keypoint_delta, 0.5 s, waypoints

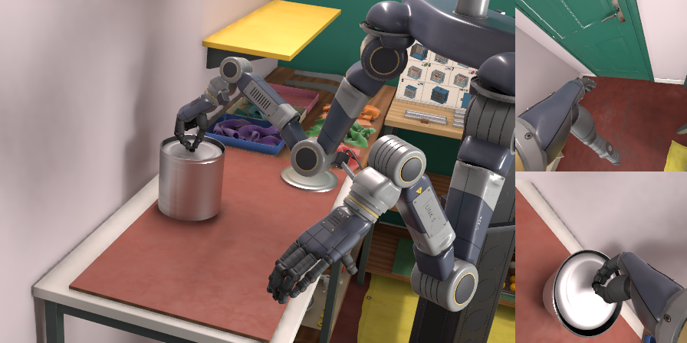R -110 709 1672, 6 100 7, -100 6 0, 3, tips 16 40 123, 23 57 125, 7 59 124, -10 43 56, -22 42 51. L 147 609 906, 0 100 0, 86 0 50, 96, tips 15 29 113, 21 -123 113, 4 -123 114, -13 -124 111, -29 -119 91. Base. Camera 910, 4 42 91, 100 -9 0

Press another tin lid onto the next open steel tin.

R503493504519500493472501493t499486501i500510500m499508501r500498506l501497508 L500500500t499500500i500500500m500500500r500500500l500499499 B500500500
